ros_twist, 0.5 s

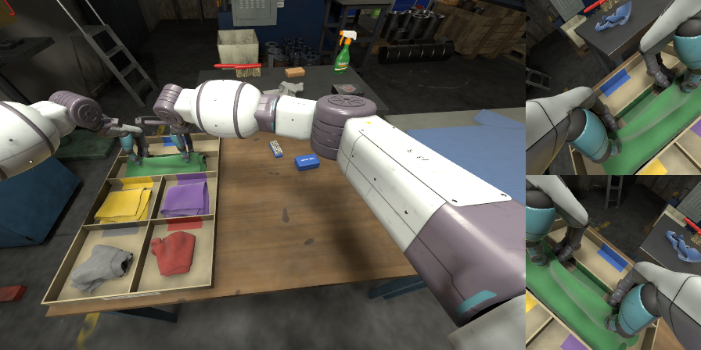R 776 231 864, -26 0 -97, 95 18 -26, 14, tips 22 41 154, 30 75 155, 6 75 155. L 777 406 866, -26 0 -97, -95 17 26, 12, tips 22 -42 153, 29 -74 155, 6 -74 154. Base. Head -6 50. Camera 204 -8 1408, 63 -6 -77, -10 -100 0

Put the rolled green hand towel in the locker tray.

right_twist: {linear: {x: 0.002, y: -0.002, z: 0.032}, angular: {x: -0.01, y: -0.10, z: 0.00}}
right_gripper: {position: 0.025}
right_thumb: {thumb_x: 0.000, thumb_y: -0.011, thumb_z: 0.000}
right_index: {index_x: 0.000, index_y: 0.012, index_z: 0.000}
right_middle: {middle_x: 0.000, middle_y: 0.012, middle_z: -0.001}
left_twist: {linear: {x: 0.000, y: 0.000, z: 0.033}, angular: {x: 0.00, y: -0.12, z: 0.00}}
left_gripper: {position: 0.023}
left_thumb: {thumb_x: 0.000, thumb_y: 0.011, thumb_z: 0.000}
left_index: {index_x: 0.000, index_y: -0.011, index_z: 0.000}
left_middle: {middle_x: 0.000, middle_y: -0.010, middle_z: 0.000}
cmd_vel: {linear: {x: 0.000, y: 0.000}, angular: {z: 0.000}}
head: {pan: 0.00, tilt: 0.00}
